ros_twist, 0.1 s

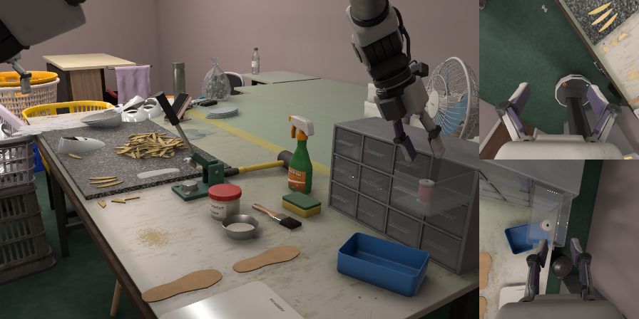R 516 -763 282, 11 -47 -88, -51 -78 35, 41. L 680 247 310, 0 0 -100, 0 -100 0, 96. Camera -308 -615 525, 92 22 -32, 23 -97 1

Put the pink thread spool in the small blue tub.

right_twist: {linear: {x: 0.049, y: -0.035, z: -0.030}, angular: {x: 0.61, y: -0.16, z: -0.27}}
right_gripper: {position: 0.041}
left_twist: {linear: {x: 0.000, y: 0.000, z: 0.000}, angular: {x: 0.00, y: 0.00, z: 0.00}}
left_gripper: {position: 0.096}
